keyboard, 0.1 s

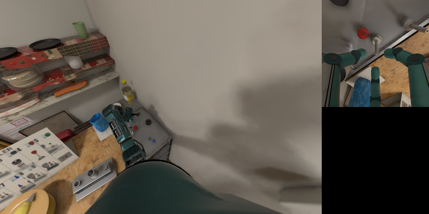R -238 693 409, 0 100 -1, -48 -1 -88, 39, tips 0 -28 152, 24 14 152, -24 14 152. Base. Head -10 50. Camera 1701, 0 77 64, 100 0 0

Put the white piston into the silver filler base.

-
